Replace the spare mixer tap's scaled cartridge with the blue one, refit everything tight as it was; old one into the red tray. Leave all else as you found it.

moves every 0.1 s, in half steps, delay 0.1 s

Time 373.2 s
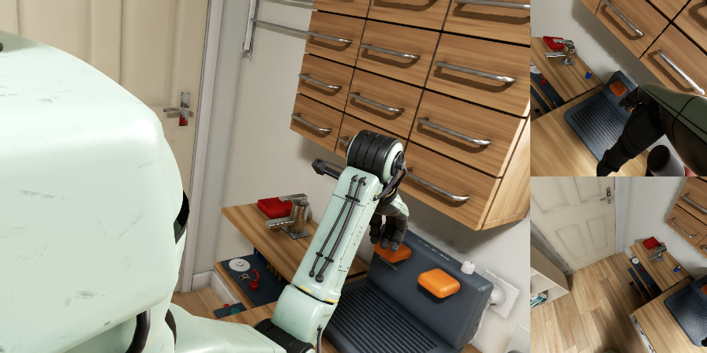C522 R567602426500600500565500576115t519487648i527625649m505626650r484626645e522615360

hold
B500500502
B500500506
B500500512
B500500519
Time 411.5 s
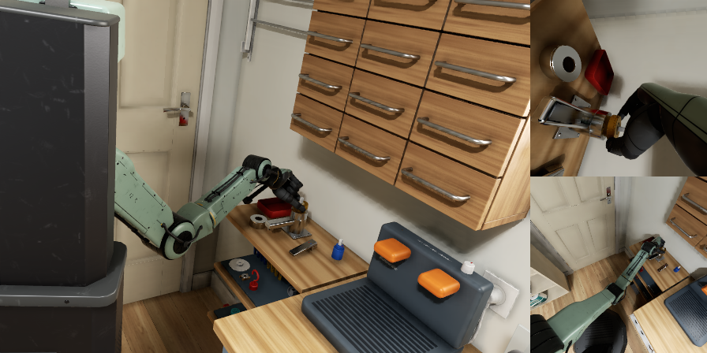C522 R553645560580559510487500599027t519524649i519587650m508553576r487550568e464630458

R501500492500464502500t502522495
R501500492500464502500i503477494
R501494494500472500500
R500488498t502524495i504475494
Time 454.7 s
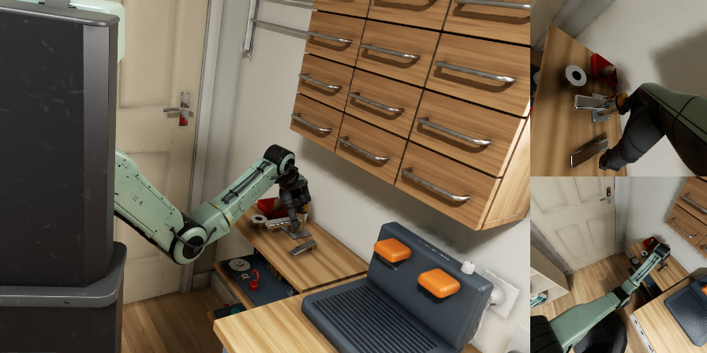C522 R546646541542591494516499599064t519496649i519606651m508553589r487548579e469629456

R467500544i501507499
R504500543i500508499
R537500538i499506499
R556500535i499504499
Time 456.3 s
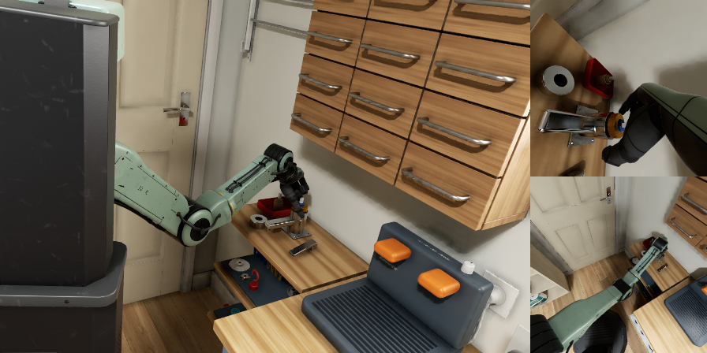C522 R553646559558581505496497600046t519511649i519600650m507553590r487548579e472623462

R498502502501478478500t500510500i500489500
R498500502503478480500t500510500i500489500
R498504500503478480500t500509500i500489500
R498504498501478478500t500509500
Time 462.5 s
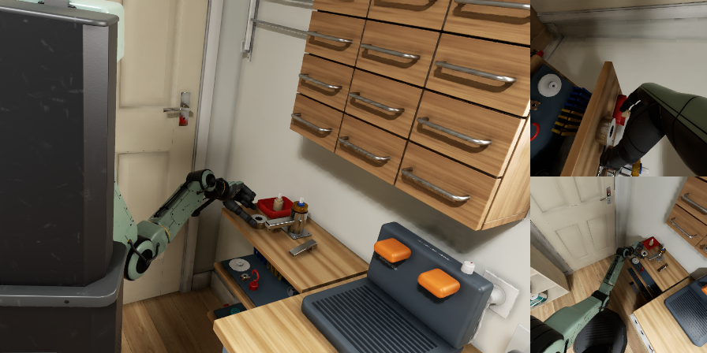C522 R517664561582558503496500600059t520503648i519609650m508553589r486549580e443641451

R514518500t500511500i500489500
R510512499t500511500i500489500
Rt500511500i500489500
Rt500510500i500494500
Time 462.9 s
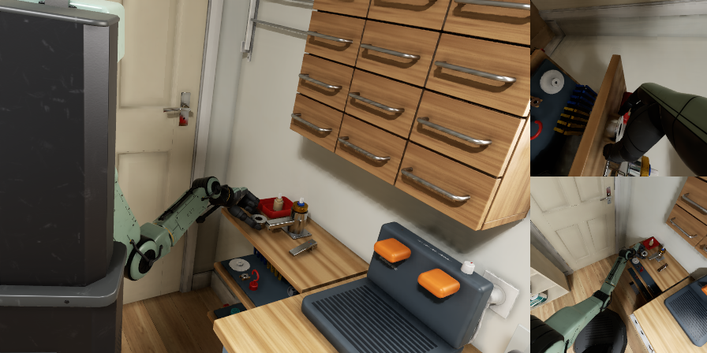C522 R520667562582558504495500600042t519514649i519597650m508553589r486549580e444641450

Rt500507500i500495500
Rt501508499i502489499m500500499r500500498
Rt502520496i504475495m500500496r500500496
R500498500t503532492i505465491
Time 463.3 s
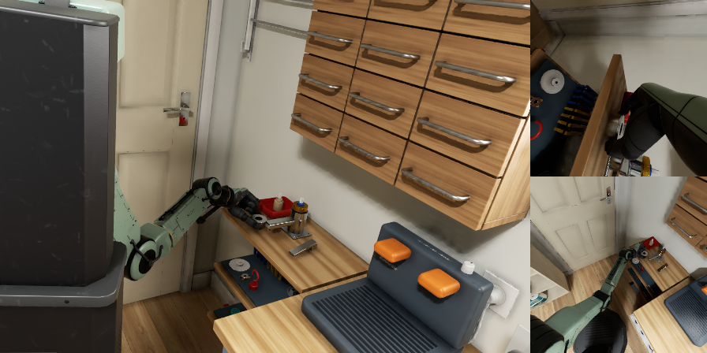C522 R520667562582558504495500600034t520520649i520592650m508553588r486549579e444641450

R500484500500498498500i504467491m500500496r500500496
R502464500t502535491i504466490m500500496r500500497
R512442498501494496500m500500496r500500497
R527426496501488494500t502534492i505466491m500500496r500501497
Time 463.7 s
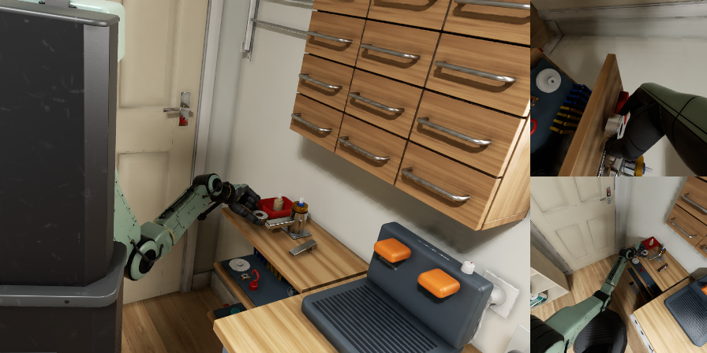C522 R520662562582557506493500600032t520520649i519590650m508553583r486549574e444641450

R543422494501486494500t502532493i505467492m500500496r500501497
R555424494501486492500t502530493i505469492r500501497
R564430493501486492500t502528494i505472494m500500497r500501497
R570436494501486492500t501526495i504474494m500501497r500501497
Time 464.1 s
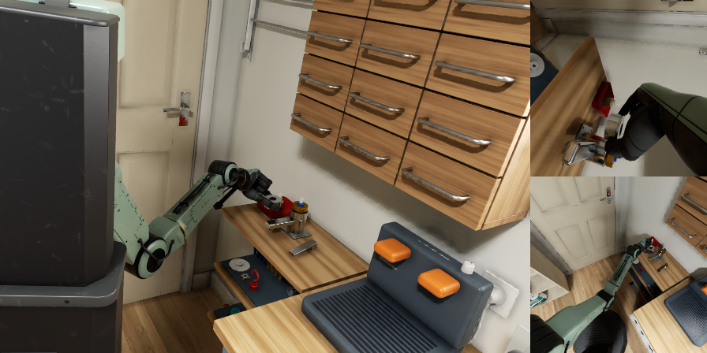C522 R532643561584551516481500598033t520520649i520590650m508553578r486550570e452638452

R572444492501486492500t501524495i503475495
R572454492501488494500r500501498
R562468493501490494500
R547482495501492496500t502525495
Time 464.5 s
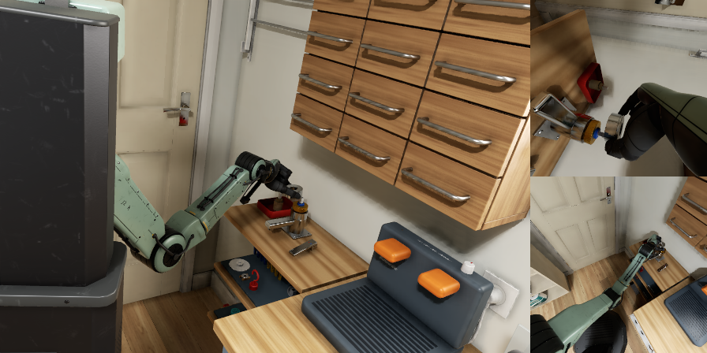C522 R546633560585547524473500596033t519520649i519591650m508554576r486551568e460635453

R529500496500494498500i504473494
R514512498
R504514499502500498500
Rt502526495
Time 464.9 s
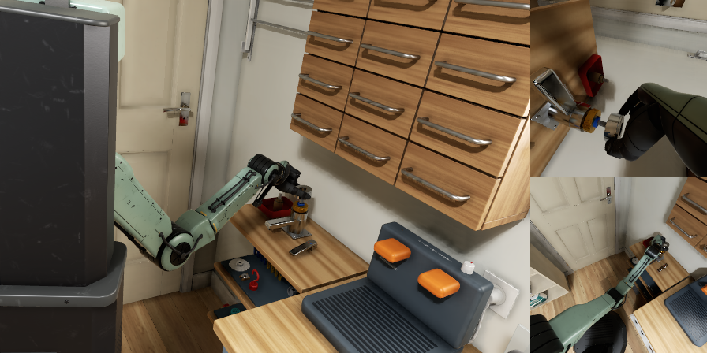C522 R552634560585546527469500595033t519520649i520591650m508554576r486552567e464633453

R498500500500500500500t502527495i503472494
hold
hold
R498508502t502526495i504474494
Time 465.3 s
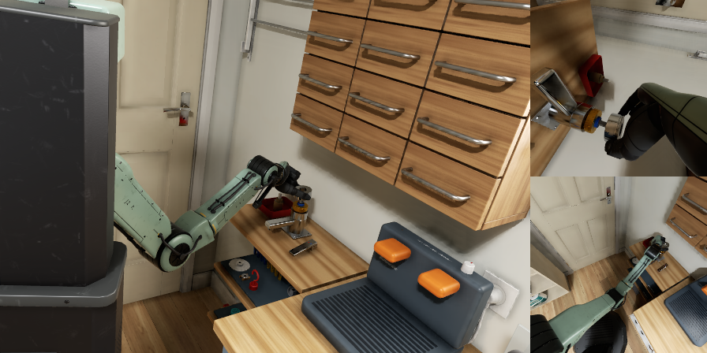C522 R552634559585545527469500595033t519520649i519590650m508554576r486552567e464633453

R498516502500500498500
R498524500
R500526500t502525495i504475494
R500522500
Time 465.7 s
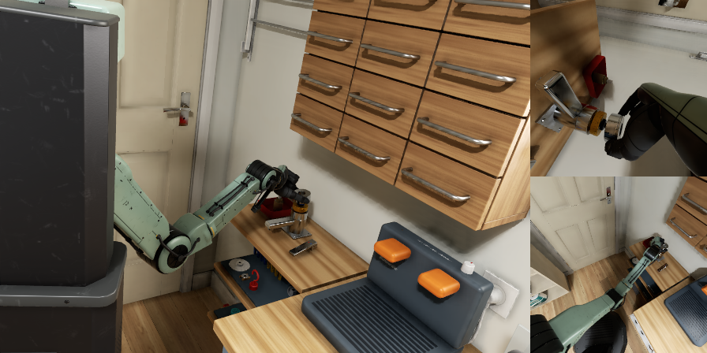C522 R551638560585545527469500595033t519520649i519590650m508554576r486552567e463634452

R500518500500502500500
R502514502502514500500t502527494i503474494
R501508506504526503500
R501502508503530505500t503528494i504473494
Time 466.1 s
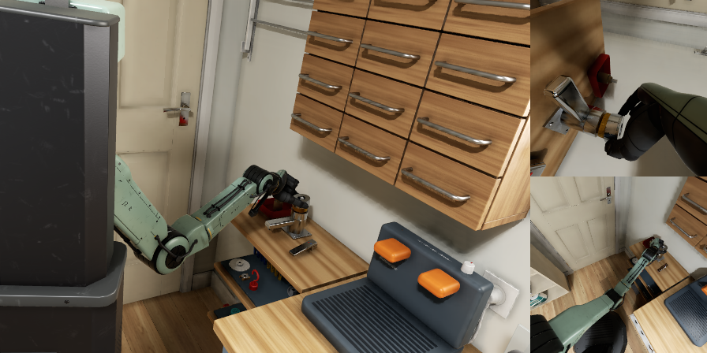C522 R552642560587545522476499597034t519519649i519590650m508554576r486552567e462634452

R503500508501530508500
R505500507498532512500
R503504507498530514500
R501502504499520508500
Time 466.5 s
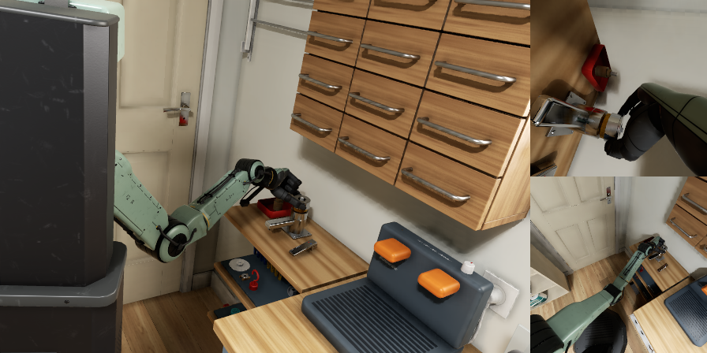C522 R553643560586552501500498600034t520519649i520590650m508554576r486552567e460631459

hold
hold
R498506500500498502500
R498512500
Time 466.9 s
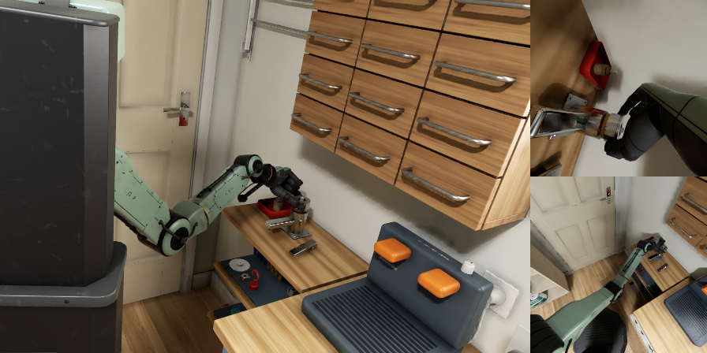C522 R552643561584554496505499600034t520519649i520590650m508554576r486552567e461629462

R500516500
R500516500
R500514500
R500510500
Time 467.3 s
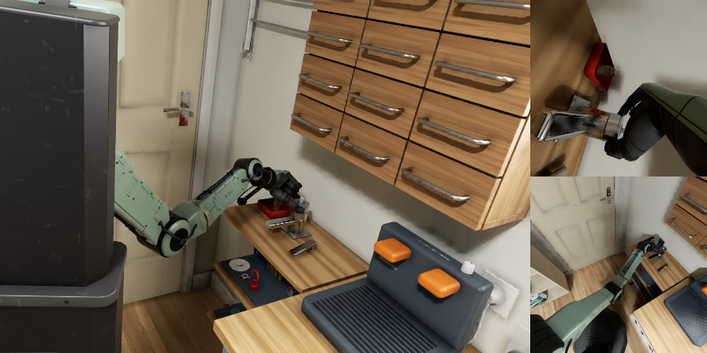C522 R552646561584554497505499600034t519519649i520590650m508554576r486552567e460629461

R500510500500500502500
hold
R502502500
R500498500
R500496502t504527495i503474494
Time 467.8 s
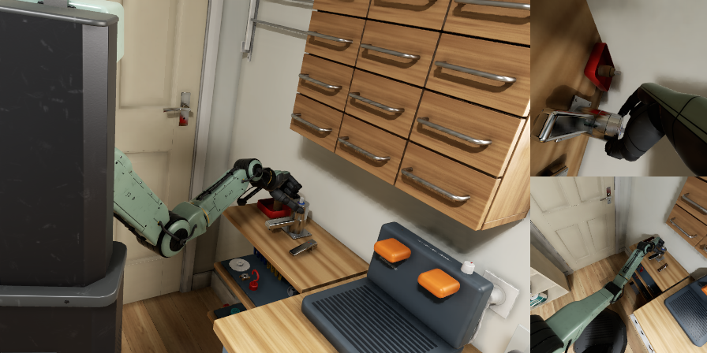C522 R552646560584555496505499600034t519519649i520590650m508554576r486552567e461629461

R500494502
R500494500
hold
hold
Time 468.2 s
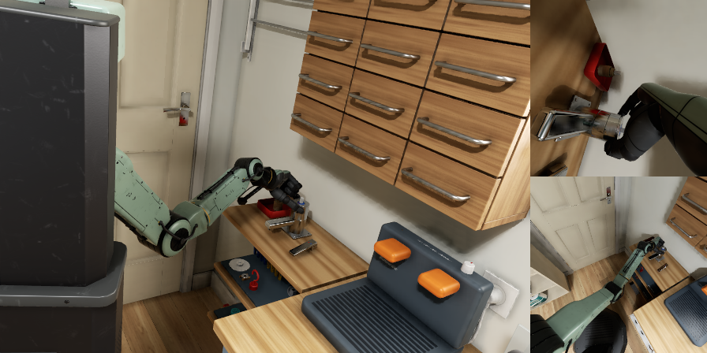C522 R552646560583555496505499600034t520519649i520590650m508554576r486552567e461629461

Rt501514498i501487498
R500496500500498500500t499500500i500499500
Rt500499500i500501500
R500496500
Rt499500500i500501500
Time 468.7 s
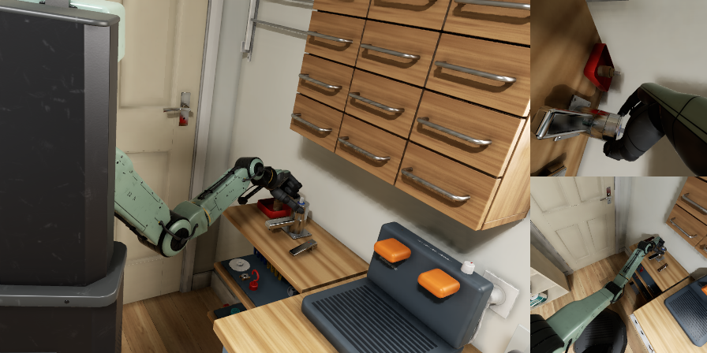C522 R552645561583555497504500600037t521516649i520591650m508554576r486552567e461629461

R500500500500502500500t499500500i500501500
Rt499496500i500505500m500500501r500500501
R496498499t499493500i500509500m500499506r500498506
R486486500500498500500t499490500i500511500m500498509r500497508
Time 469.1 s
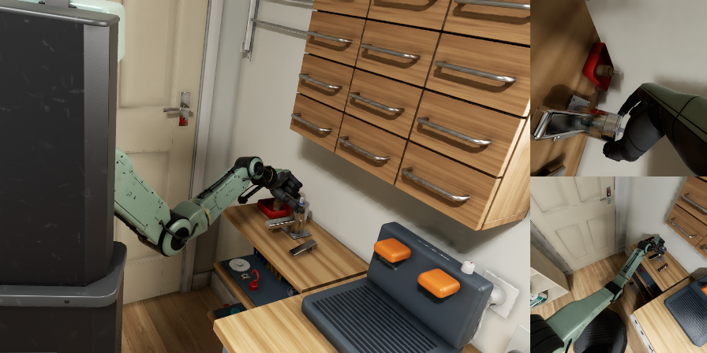C522 R553645561584555496505499600041t520514649i520594650m508554576r486552568e461629462

R476472496500496498500i499510500m500498509r500497508
R477466480500486498500t500496500i500506500m499500507r500499506
R481468463500476498500m499500505r500500504
R495482441500470498500r500500503
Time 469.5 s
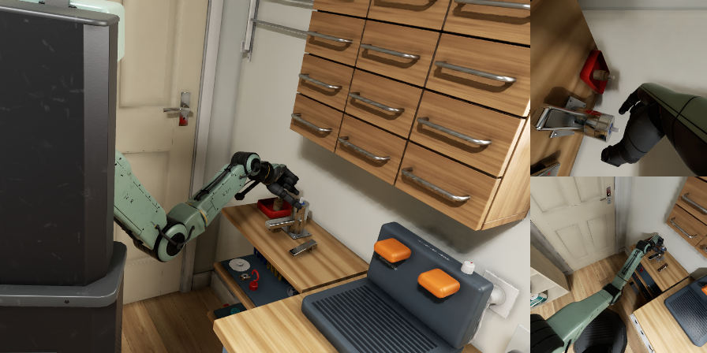C522 R548639558584554503497499600054t520506649i519605650m508552587r486548577e459631459

R505498424501466496500m500500502
R513516423501464496500
R519528428501466496500
R524540435501466496500
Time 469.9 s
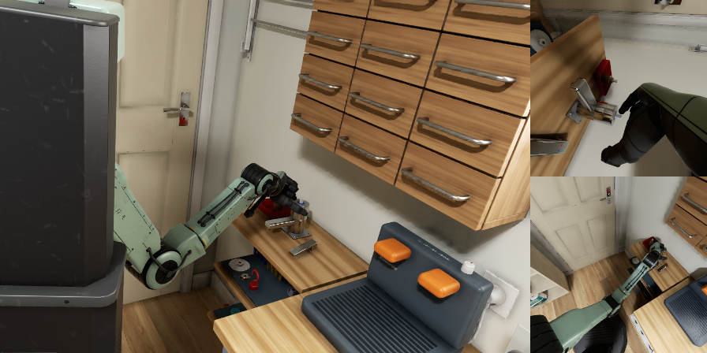C522 R549640544582551525471499596054t520506649i520606650m508552590r486548579e459639445

R525548439501466496500
R528556448500464498500
R531564456500464498500
R532558474503470496500
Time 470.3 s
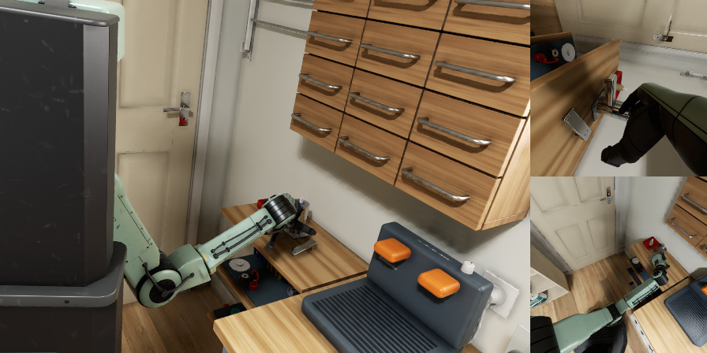C522 R555652531572548549444500583054t520506649i520606650m508552590r486548579e464642433

R529550492502478498500
R518532501500486500500
hold
R500502500
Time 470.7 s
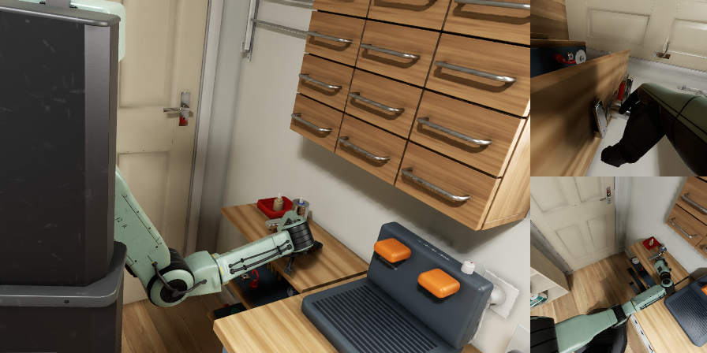C522 R559660531567547558434500575054t520506649i520606650m508552590r486548579e469639432

R500498500
hold
R506508503t500503500i500497500
R513518508t500507500i500493500
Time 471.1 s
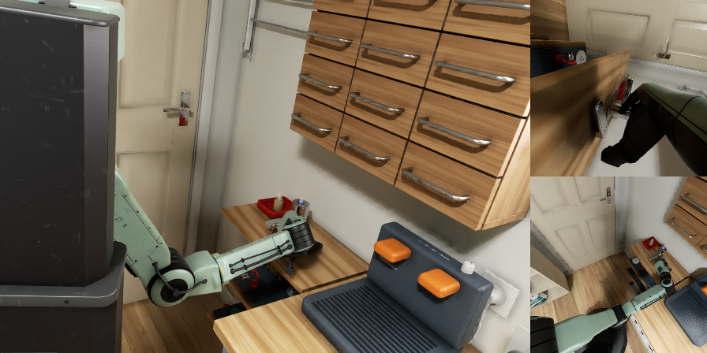C522 R559660531567547558435500576054t520506649i520605650m508552590r486548579e470639433

R515524510500502500500t500510500i500490500
R513524510t500511500i500489500
R511520508t500510500i500489500
R509514507500502500500t500510500i500489500
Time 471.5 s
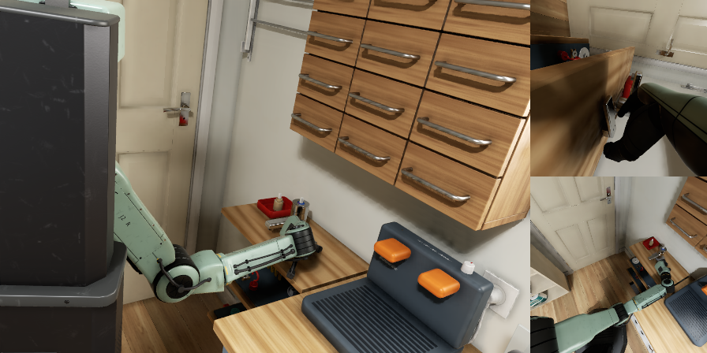C522 R562665533567547557435500576038t520517649i520594650m508552590r486548579e472637434

R507510505t499509500i500489500
R503508505t500510500i501489500
R502504502t500510500i501489500
Rt500511500i501489500
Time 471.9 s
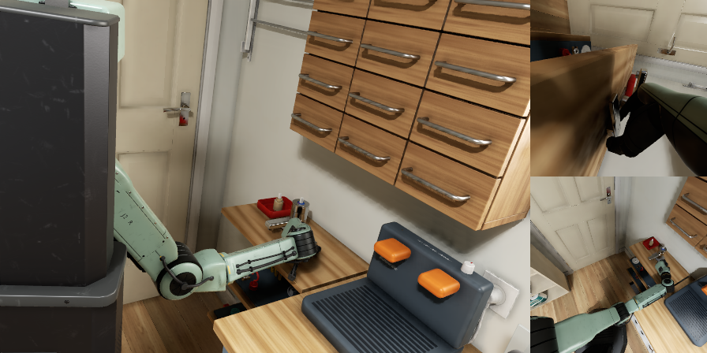C522 R563667534568547557436500577017t519530649i521579650m508552590r486548579e473636435

R500500500t500511500i500494500
Rt500501499
Rt501507497i501491497m500500498r500500499
Rt502513495i503483494m500500496r500500496
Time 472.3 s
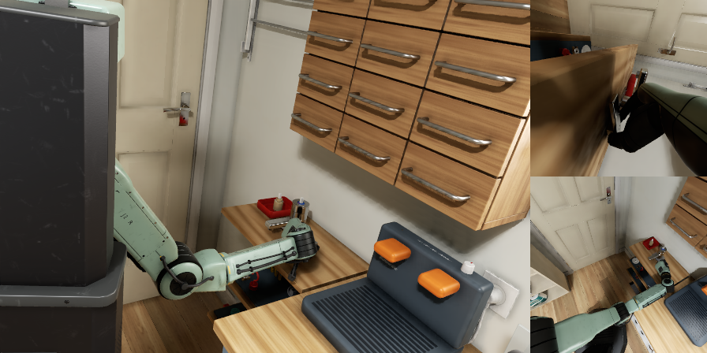C522 R563667534568547557436500577011t519534649i521575651m508552589r486548579e473636435

Rt502519494i504480493
Ri503482494m500500496r500500496
R500488500498502500500t501519495m500500496r500500497
R500472500i502482494m500500496r500500497
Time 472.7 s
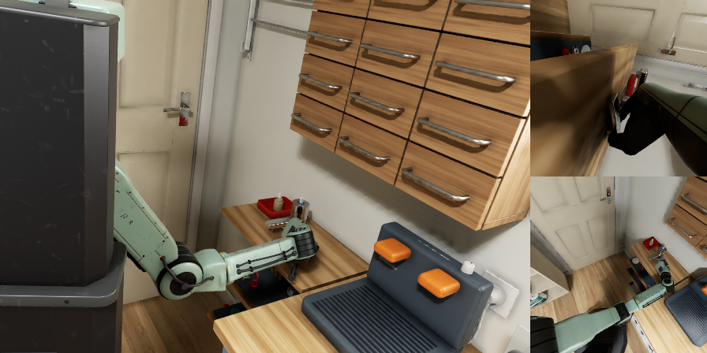C522 R564666534568547556436500577010t520534648i521573650m508552584r486548574e473636435

R497450508498504502500t502519495m500500496r500501497
R492428515497506506500m500500496r500501497
R488416525495508507500
R485414534495510509500m500500497r500501497
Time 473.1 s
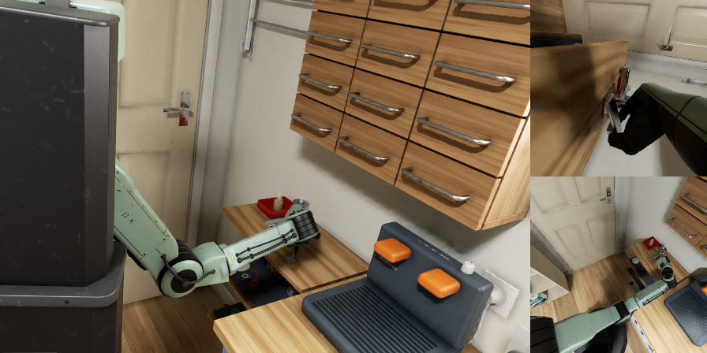C522 R562652537569551552440500580010t519534648i521574650m508553579r486549571e473635438

R481418546495510509500m500501497
R478424551495510509500
R475432557495510507500m500501498r500502498
R473442563495510507500
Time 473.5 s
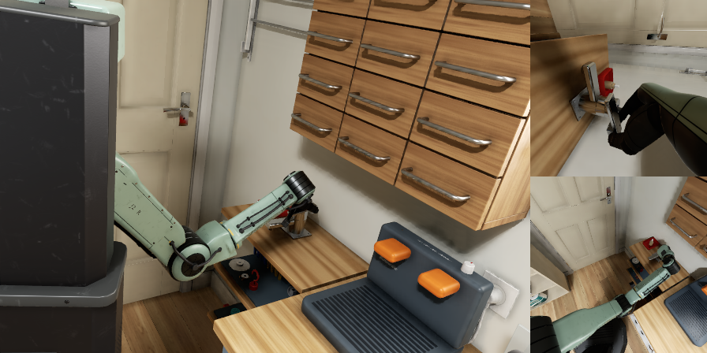C522 R558637546569557545445500584010t519534648i521574650m508554577r486550569e475631445

R473464559495508507500
R477484549495506505500
R483504530
R492514515500500502500
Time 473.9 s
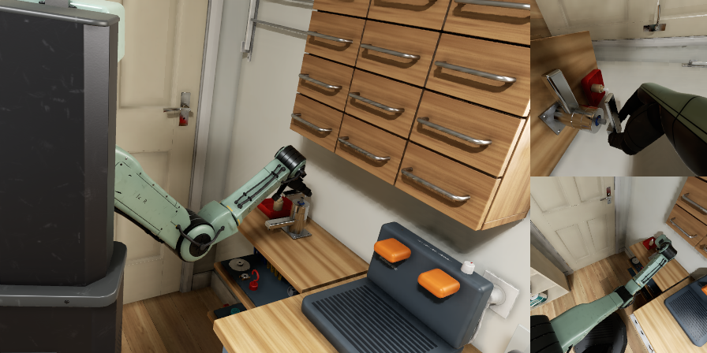C522 R552631559568562538450501587010t519535648i521574650m508554576r486552567e475625456

R497516504
hold
hold
hold
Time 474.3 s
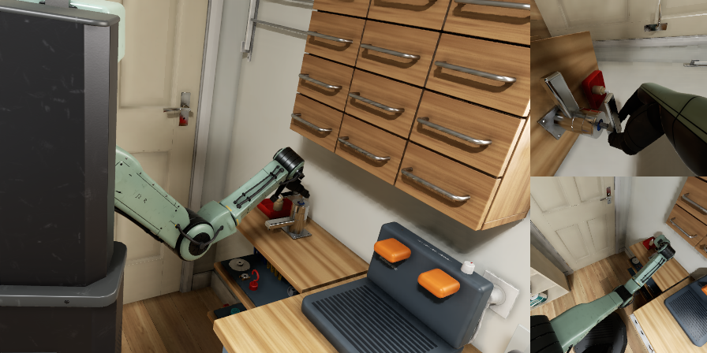C522 R552634559568563539450500587010t519535648i521574650m508554576r486552567e475625456

R498498500499502510500
R498500502495502518500
R500502502496500514500
R500504500499500506500
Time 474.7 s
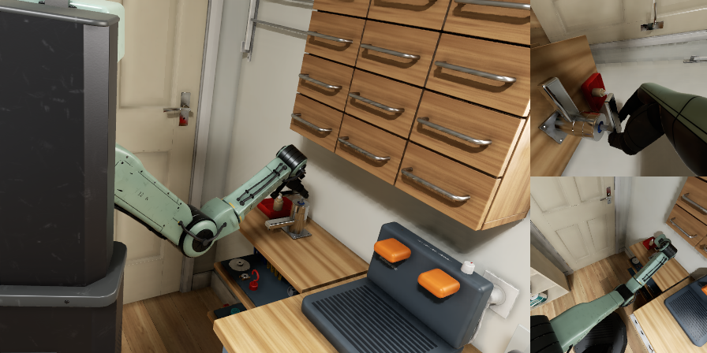C522 R551634559563568537451498587010t519535648i521574650m508554576r486552567e476624457

R500504498
R501504496
R500504498
R500506500
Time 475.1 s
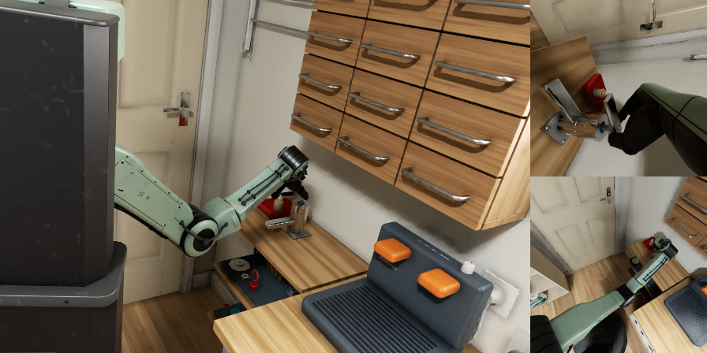C522 R552635559562569537451497587010t519535648i521574650m508554576r486552567e477623457

hold
hold
hold
hold
